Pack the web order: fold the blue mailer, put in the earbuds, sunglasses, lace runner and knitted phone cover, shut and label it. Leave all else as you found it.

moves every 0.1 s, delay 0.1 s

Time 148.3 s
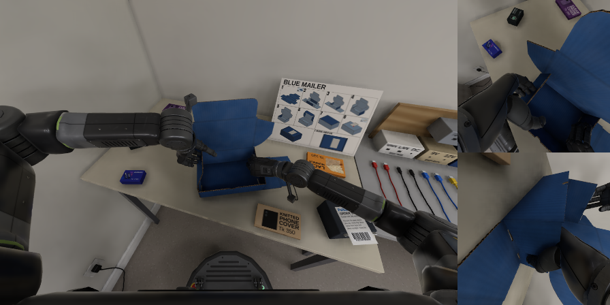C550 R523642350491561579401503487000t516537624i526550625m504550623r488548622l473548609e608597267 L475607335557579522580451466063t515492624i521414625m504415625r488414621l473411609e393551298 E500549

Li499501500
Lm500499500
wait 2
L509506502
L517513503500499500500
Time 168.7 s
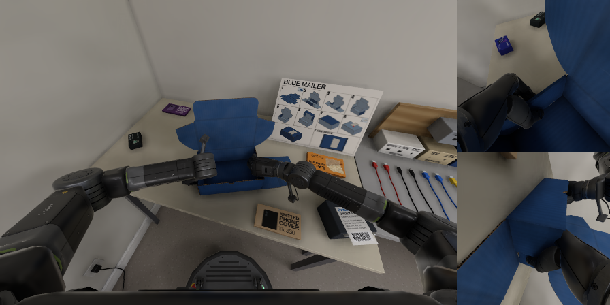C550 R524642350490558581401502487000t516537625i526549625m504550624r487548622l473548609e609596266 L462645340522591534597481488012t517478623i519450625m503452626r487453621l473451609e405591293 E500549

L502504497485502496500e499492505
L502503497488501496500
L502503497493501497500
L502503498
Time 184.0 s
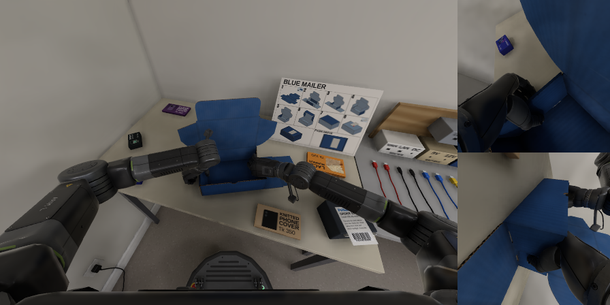C550 R524642350489557582401501486000t516539624i522551626m504550624r488548622l471549609e609596266 L464645339522596516597480490040t514487624i520432626m504433625r487432622l473431610e408588297 E500549

Lt500495500
Lt500495500
hold
Lt500496500
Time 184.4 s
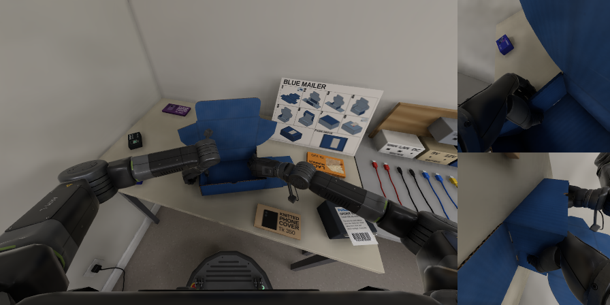C550 R524642350489557582401501486000t516539624i522551626m504550624r488548622l471549609e609596266 L464645339522596515597480490036t514484624i521433625m504433625r487432622l473431610e408588297 E500549

hold
hold
hold
Lt501498500
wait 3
Lt501498500
Rt499523490r500498499l501499499
hold
hold
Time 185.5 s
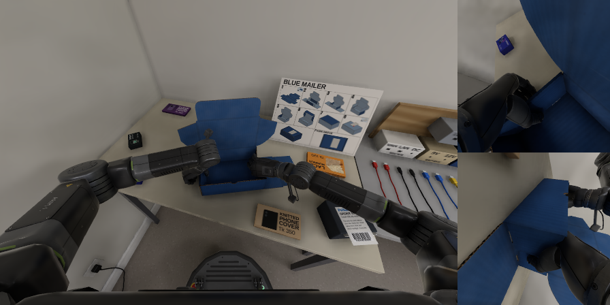C550 R524642350489557582401501486000t516539624i522551626m504550624r487548622l472549609e609596266 L464645339521596515597480490035t515483625i521433625m504433625r487432622l473431610e408588297 E500549

hold
hold
hold
hold
Lt501498500
hold
Lt501499500
hold
Rl499500500
hold
hold
hold
hold
hold
hold
hold
Lt500498500
hold
hold
Rl501499500
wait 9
L499500501500499500500t500496500i500503500m500504500r500504500l500504500
L499500500500499501500i500504500m500505500r500505500l500505500
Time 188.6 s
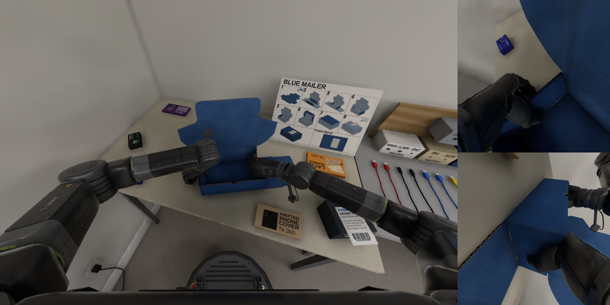C550 R524642350489557582401501486000t516539624i522551626m504550624r487548622l472549609e609596266 L464645339522596515597480490036t515483625i521433625m504433625r487432622l473431610e408588297 E500549

Li500504500m500505500r500505500l500505500
L500500499500499501500i500504500m500505500r500506500l500506500
L500500500500499501500i500504500m500505500r500506500l500506500
L500500499500499501500i500504500m500505500r500506500l500506500
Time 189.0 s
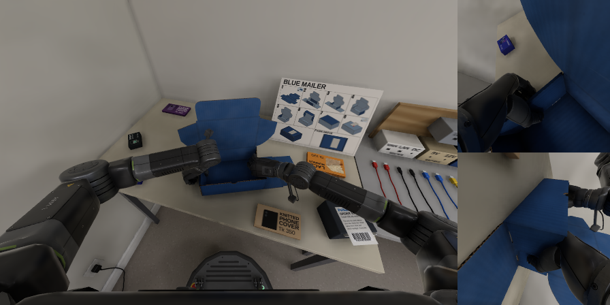C550 R524642350489557582401502486000t516539624i522551626m504550624r487548622l472549609e609596266 L464645338520597516598481491029t515482625i521438625m504439625r487438622l472437610e409588297 E500549

L499500499500499501500i500505500m500505500r500506500l500506500
L500500499500499501500i500505500m500505500r500506500l500506500
L500500500500500501500i500505500m500506500r500505500
Li500505500
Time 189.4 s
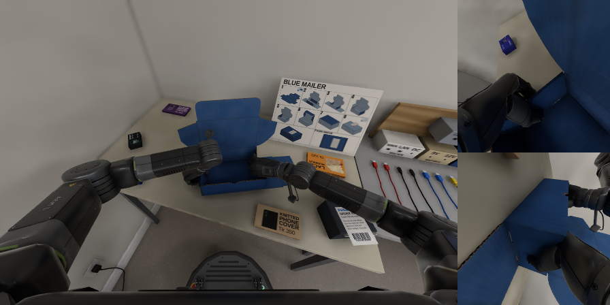C550 R524642350489557582401501486000t516539624i522551626m504550624r487548622l472549609e609596266 L464645338519597516598482493022t515481625i521443625m504445626r487446622l472445610e410589297 E500549

Li500505500
Lt500489498i500501499m500500499r500503500l500503500
Lt500485497i500502498m500501498
Lt501485497i500502498
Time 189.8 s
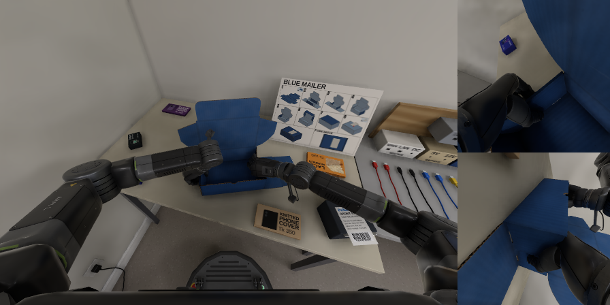C550 R524642350489557582401502486000t516539624i522551626m504550624r487548622l472549609e609596266 L464645338518597516598483492016t515480625i521448625m504449625r487449622l472448610e410588297 E500549

Lt501491499i500501500
Lt501493499i500501499
Lt501493499i499503499
Lt501491498
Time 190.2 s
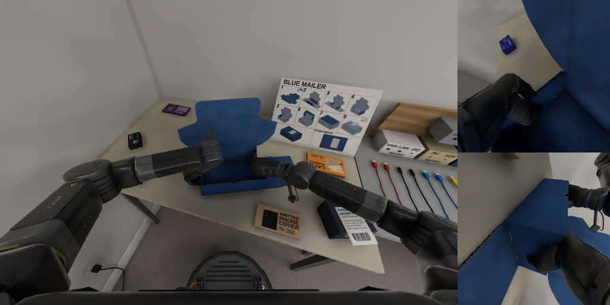C550 R524642350489557582401501486000t516539624i522551626m504550624r487548622l472549609e609596266 L464645338518597516598483492008t515472624i521448624m504450624r487451622l472450610e410589297 E500549

hold
Lt501489498i500506499m500503500r500502500l500501500
L498500500
L498502500i500506498m500503500
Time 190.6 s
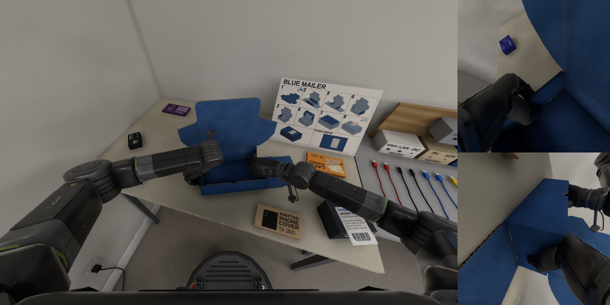C550 R524642350489557582401501486000t516539624i522551626m504550624r487548622l472549609e609596266 L464645338518597516598483492006t515471624i521449625m504451624r487452622l472450610e410589297 E500549

L498505500t501489497
L498507501
L498509500
L498510500
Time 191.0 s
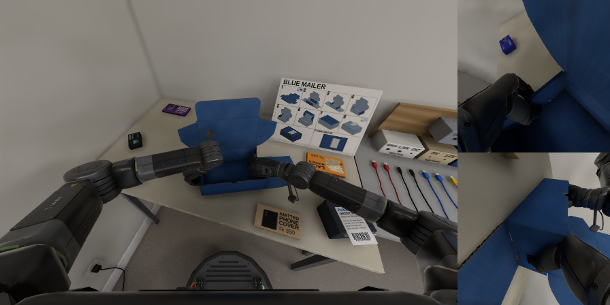C550 R524642351489557582401502486000t516539624i522551626m504550624r487548622l472549609e609596266 L464645338518597517598483492005t515472624i521450624m504452624r487453622l472451610e410589298 E500549

L498511500
L498513500
L498513500
L497513500
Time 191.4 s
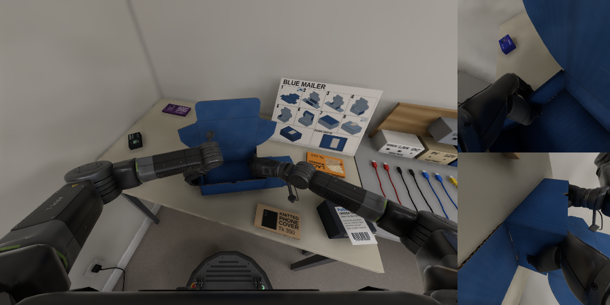C550 R524642351489557582401502486000t516538624i522551626m504550624r487548622l472549609e609596266 L464646339518597517598483492005t516471624i521450625m504452624r487453622l472451610e410589298 E500549

hold
L497512500
hold
hold
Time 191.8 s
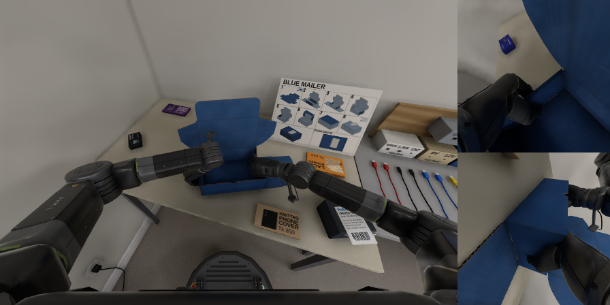C550 R524642351489557582401502486000t516538624i522551626m504550624r487548622l472549609e609596267 L464646339517597517598484492005t516471624i521450625m504452625r487453622l472451610e410589298 E500549

Rt500522491i497486494r500497499l499500500 L498508500t500487497m500503499
Rt500520493i498488495m500496498 L498504500t501484495i499507497
Rt499518493m500497498l498501500 L499501500t501483495
Rt499517494i499487495r501498499 L499498500m501504498
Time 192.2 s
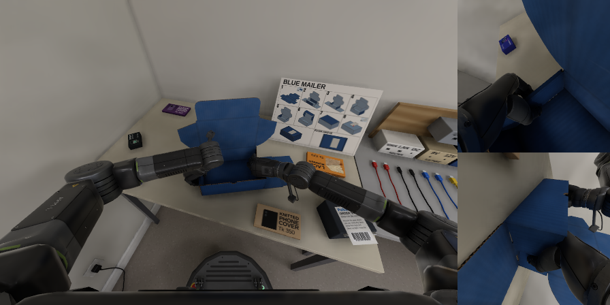C550 R524642350489557582401502486000t516538624i522552626m504550624r487548622l471549609e609596266 L464646338517597516598484492005t516470624i520449625m504452625r487453622l472451610e410589297 E500549

R502507500501500500500t499516494i498489496m501498499l502499500 L499498500i500508497
R503507500500500500500t499515494
R504508500499501499500i499488495
R504508500498501499500t499515495i498489496l503499499
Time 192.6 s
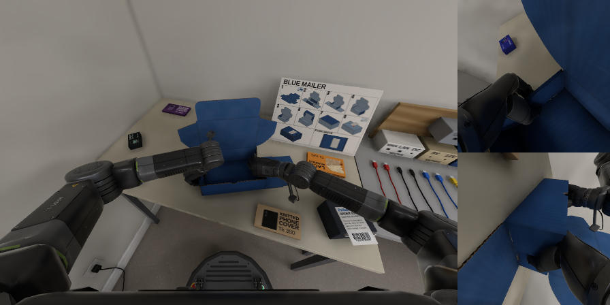C550 R525642350490558581401501486000t515538624i522551626m504551624r487549622l472549610e609596266 L464645338517597516598484492005t516470624i521449625m504451625r487453622l472451610e411589297 E500549

R503508500497501500500
R504508500497500500500t500515495l501500500
R504508501497500500500t501515495l498500500
R504507501497500499500t502515495i500490496l497501500
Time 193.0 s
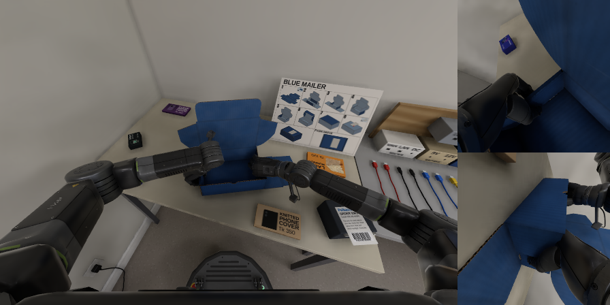C550 R526643350491561579401501487000t513537624i520550626m505551624r487549622l473549609e610595266 L464645338517597516598484492005t516470624i521449625m504451625r487453622l472451610e411589297 E500549

Rt503515495l497500500 L499499501
R502507501
Ri499492497l502499500
hold
hold
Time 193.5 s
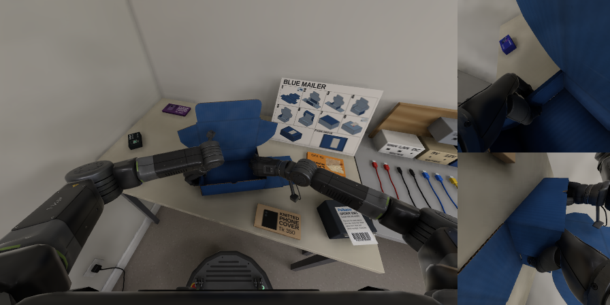C550 R526643350492563577401502488000t514537624i522551626m505551624r487549623l471549609e610594267 L464645338517597516598484492005t516470624i521449625m504451625r487453622l472451610e411589297 E500549

L498501501t500486496
L498503501t500487497i499507497
L498504501t500488497
Rt504515495l499499500 L498506501m500504498
L498508501t500489497i499506498e498500500
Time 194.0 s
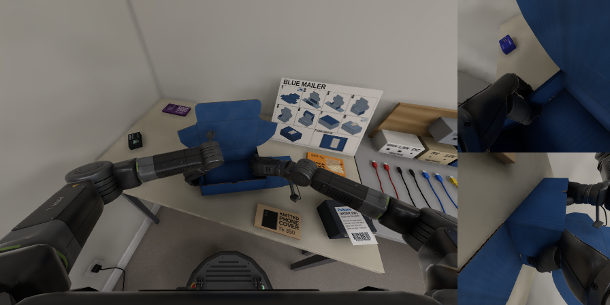C550 R526643350492563577401502488000t514537624i522551626m505551624r487549623l472549609e610594267 L464646338517597516598484492005t516471624i521449625m504451625r487453622l472451610e411590297 E500549

Rl498500500 L498510501m500503498
L497512501
L497513500i500505498m500502499
L497513500
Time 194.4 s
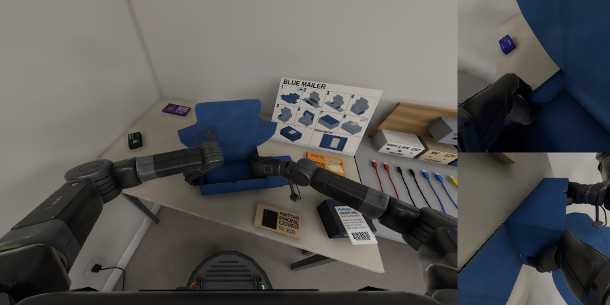C550 R526643350492563577401502488000t514537624i522551626m505551624r487549623l470549610e610594268 L464646339517597517598484492005t516471624i520449625m504452624r487453622l472451610e410589298 E500549

Rt505515495r501496498l499500500
hold
Rl503499499
hold
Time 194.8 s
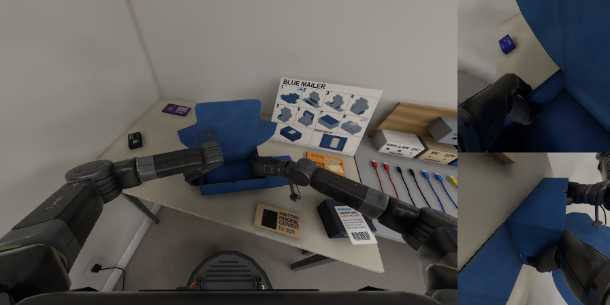C550 R526643351492563577401502488000t514537624i522551626m505551624r487549622l470550610e609594268 L464646339517597517598484492005t516470624i521449625m504451625r487453622l472451610e410589298 E500549

hold
hold
Rt505515495r501497498l499500500 L497514500
L497515500
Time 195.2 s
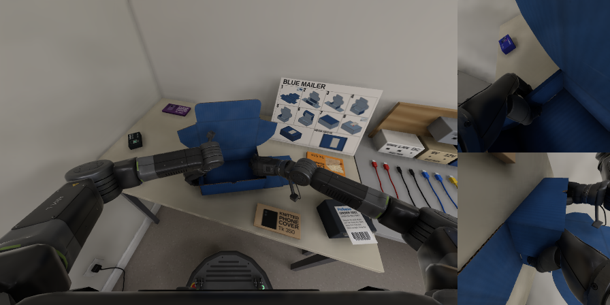C550 R526643351492563577401502488000t514537624i522550626m505551624r487549622l473549609e609594268 L464646339517597517598484492005t516470624i521449625m504451625r487453622l472451610e410589298 E500549

Rt506515495l498500500 L496517500
L496518500
hold
hold
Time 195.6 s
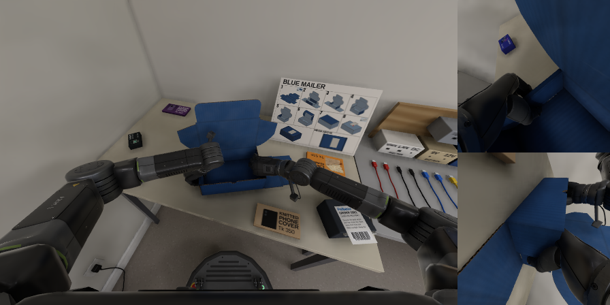C550 R526643351492563577401502488000t515537624i522551626m505551624r487550622l471550609e609594268 L464647339517597517598484492005t516470624i521449625m504451625r487453622l472451610e410589298 E500549

R501502501t505512496i499494497m500498499r500498499l499500500 L498508500t500487497i499507497m501504499
R501498501t501504499i499498499m500499500r500499500l499500500 L499500501t501476492i499513494m501506497
R500496501t500499500i500501500m500501500r500501500l500501500 L500499501t503469487i499517492m501509495
R500492500t500499500i500501500r500501500l500501500
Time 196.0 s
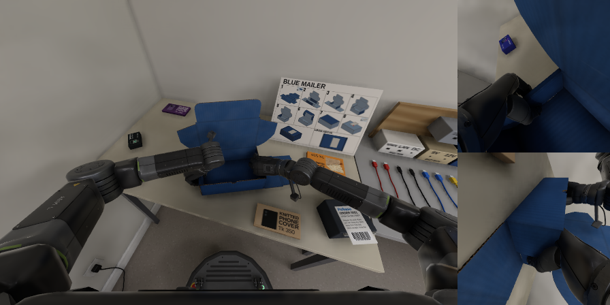C550 R526642350492564577401502488000t515537624i522551626m504551624r487550622l470550609e610594267 L464646338516597516599485492005t516469624i521448625m504451625r487453622l472451610e411589298 E500549

R500477499t500499500i500502501m500502500r500502500l501502500 Li499518491r501505497
R500460499t500498500i500503500m500503500r500502500l500503500
R499449499t500495499i500508500m500506500r500503498l502505500
R500452499499502501500t500490499i499508498m500512501r500514500l501519500
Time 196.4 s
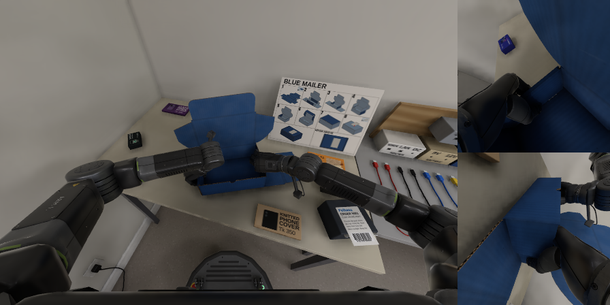C550 R527634350492563577401502488005t515533625i522554627m504553624r487553623l470553609e612591267 L464646338517597516598484492003t516468623i520448625m503451625r487454622l472451610e411589297 E500549

R508469500494514501500t500485499i499513499m500516501r501520499l501519500
R517488501489527501500t500484500i500520500m500514501r501520500l500518500
R522498501486535502500t500484500i500520500m500517500r501517500l501517500 Lt501474489i499516492r501502499
R524499502486537502500t500487500i500518499m500516500r500513500l501513500 Lt500478492i499514494m501507496
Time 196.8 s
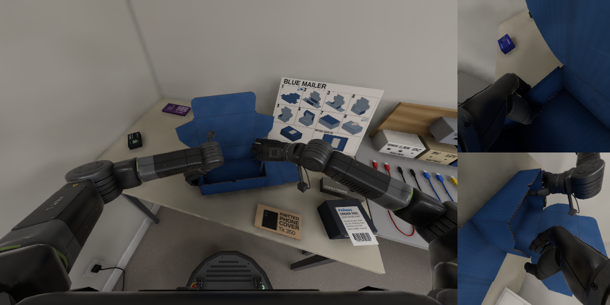C550 R531621350505569572400501506034t515519624i521568626m504569625r488572622l472573610e613589267 L464646338518597516598483492004t517468623i521448625m503451625r487454621l472451610e411589297 E500549

R524500502486536502500t500494500r500510500 Lt500480493i499513494
R524500503485536502500i500505500l500504499 Lt501477491i499515494m501508496
R523501503485537503500l500503500 Lt501473489i500516492m502509495
R523501503486537503500 Lt502470487i501518491
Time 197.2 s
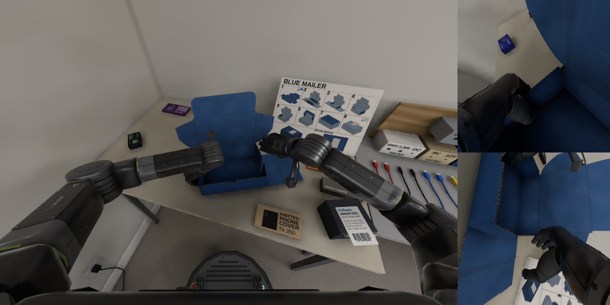C550 R542622350533582546415504553062t515508624i521585625m504585625r488586622l473586609e607594270 L464646338518597516598483492004t516468623i518448625m503451625r488454621l472451610e411589297 E500549

R523501503487536504500 Lm501510494
R523501503487536506500 Lt501474489i502516493m499509495
R522503503488536507500l500502499 Lt499480493i500512495m500507496r500501500
R521503503489536508500 Lm503506497
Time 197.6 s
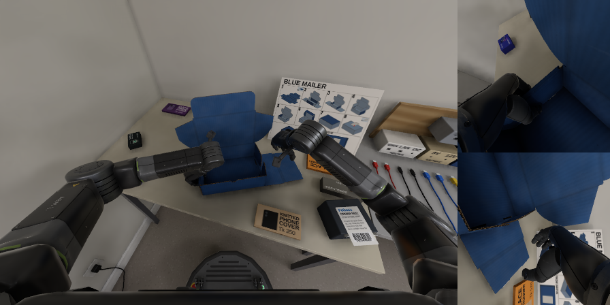C550 R552623350541591509452513587062t515508624i521586625m504585625r488586622l472588610e601597276 L464646338518597516598483492003t517468623i520449625m502452624r488454621l472451610e411589297 E500549

R519502502491536509500 Lt500476491i501515493m502507496
R519503502492536511500l499502499 Lt499479493i499513495m501507497
R518504501494536512500 L499499499501500498500i499512495
R516505500495536512500l499502499 L498500499501500497500
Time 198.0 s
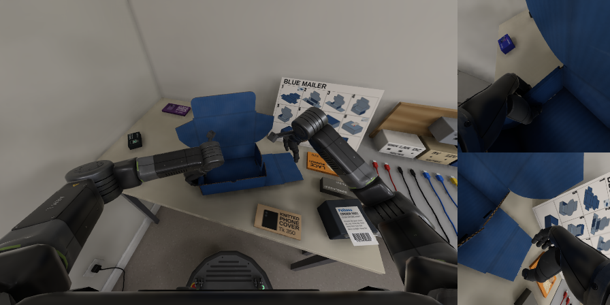C550 R560625350525595479498522597062t515508624i521586625m504585625r488586622l473587610e595599279 L464646338518597516598483492004t517469624i521448625m503451625r487454622l472451610e411589297 E500549

R515504500497536513500 L498500499501500496500i500513494m501507496
R513504499498535514500 L498500499501500496500
R512505498500535514500 L498500499501500496500t499476491i499514494m501508496
R511506498501535514500 L498500499501500496500t500472489i498515493r501501499
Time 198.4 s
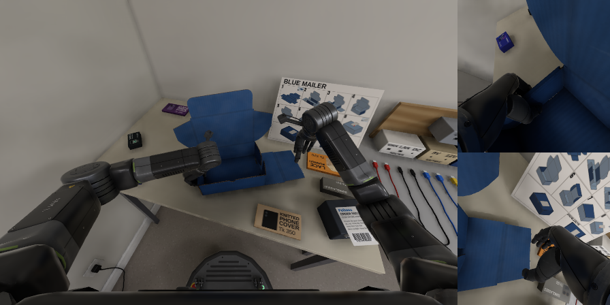C550 R566627350492595469541532586062t515508624i521586625m504585625r488586622l473585610e592602278 L464646338522596517598479492004t517469624i521449625m504451625r487454622l472451610e409589296 E500549

R511506498501535514500 Lt500469486i497516492m501509495r501502499
R511506497501536515500
R510506496501536515500 L500499499500500499500t499472488i496514493m502508495r500502499
R509506496500533513500 Lt498479492i497511495m503507496r500501499
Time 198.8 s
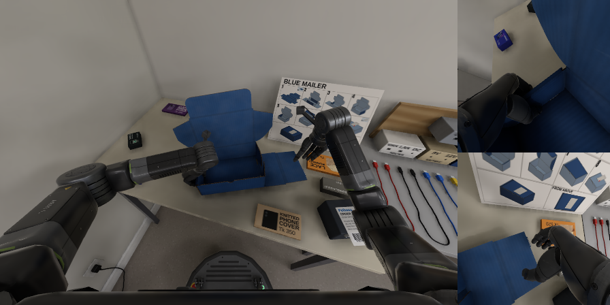C550 R569629350459590483570543557062t515508624i521586625m504585625r488586622l473585610e590608274 L464646338525595517597476492003t517469624i523449625m502452625r488454622l472451610e407590295 E500549

R505503497500521508500e496506493
Lt499477492i494509496m501506497
Lt500475490i496512494m500508495r501503499
L499500499t500478492i497511495m500507496
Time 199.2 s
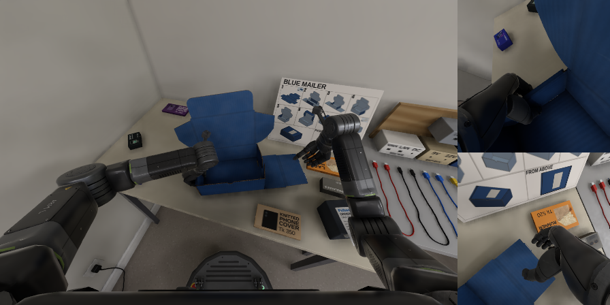C550 R571631350445583499578552533062t515508624i521586625m504585625r488586622l473585610e588611271 L464647338525595517597476492004t516469624i522449625m505451625r487453622l472451610e407590295 E500549

Lt500477492i498512495
R499498499500500500500 Lt501474489i500513494m501509495
Lt502469486i500516492m501510494r500503498
R499498500e513493499
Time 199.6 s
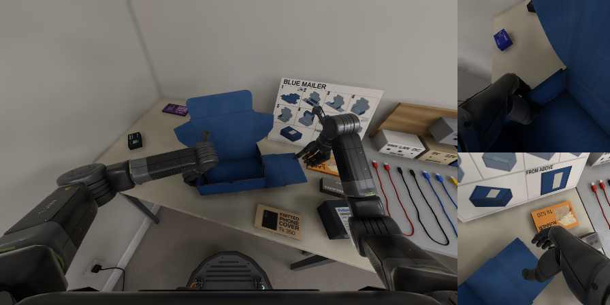C550 R571631350445584498578552534062t515508624i521586625m504585625r488586622l473585610e588611271 L464647338525595517597476492004t516469624i520449625m504451625r488453622l472451610e407590295 E500549

Re526484498 Lt501472488i499514493m502509495
Re532478497 Lt500477491i498511495m503507496r501501500
Re531476498 Lt500473489i499513494m503508495r501502499
Re529474498 Lt501471488i500515493m502509495
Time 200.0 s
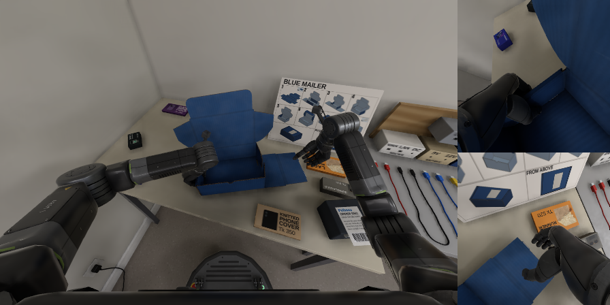C550 R571631350445584498578552534062t515508624i521586625m504585625r488586622l473585610e596606271 L464647338525595517597476492004t516469624i520450625m502451625r487453621l472451610e407590295 E500549

Re527472499 Lt501469487
Re524471500
Re521471501 Li502516493m503510495
Re518471502
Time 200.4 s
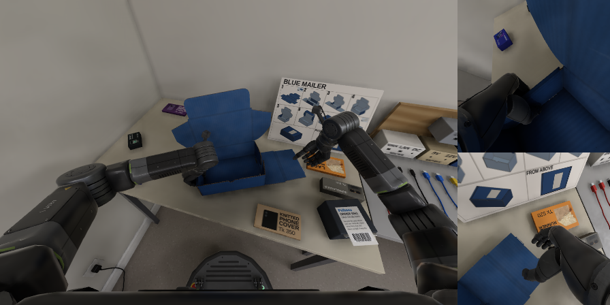C550 R571631350445584498578552534062t515508624i521586625m504585625r488586622l473585610e607595270 L464647338525595517597476492003t516468623i517449624m502451625r488453621l472451610e407590295 E500549

Re516471503
Re514472503
Re512473503 Lt500472489i499515493r500501500
Re510473504 Lt500469487i498517492m503510494
